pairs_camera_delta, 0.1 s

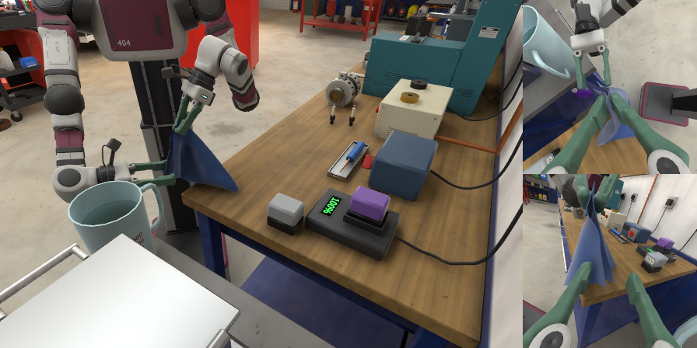R -246 -4 785, 87 -11 48, 46 53 -71, 54. L -211 -119 794, -46 86 21, -56 -46 68, 2. Camera 1453, 0 -81 -59

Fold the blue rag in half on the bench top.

R: position x=+6 y=-1 z=+4 | L: position x=+0 y=+0 z=+0 grip=-2
